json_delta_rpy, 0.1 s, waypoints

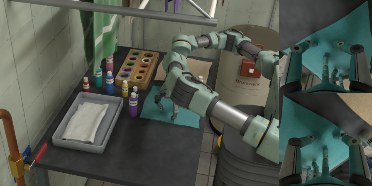R 459 -329 22, 0 0 -100, -100 1 0, 49, tips 0 -32 147, 28 16 147, -29 16 147. L 464 -177 23, 0 0 -100, 100 0 0, 50, tips 0 33 146, 28 -16 147, -29 -16 146. Base. Camera 313 1123 1027, 18 -80 -57, -97 -23 3

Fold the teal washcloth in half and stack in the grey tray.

{"right": {"position": {"x": -0.8, "y": 0.7, "z": -1.5}, "grip": 0.34, "thumb": {"thumb_x": 0.0, "thumb_y": 0.9, "thumb_z": 0.0}, "index": {"index_x": -0.7, "index_y": -0.5, "index_z": -0.1}, "middle": {"middle_x": 0.6, "middle_y": -0.4, "middle_z": -0.1}}, "left": {"position": {"x": 0.4, "y": 0.2, "z": -1.4}, "thumb": {"thumb_x": 0.0, "thumb_y": -1.5, "thumb_z": 0.0}, "index": {"index_x": 0.1, "index_y": 0.0, "index_z": -0.1}, "middle": {"middle_x": 0.8, "middle_y": 0.6, "middle_z": -0.1}}, "base": {"forward": -0.1, "left": -0.1, "turn_left": 0.0}}
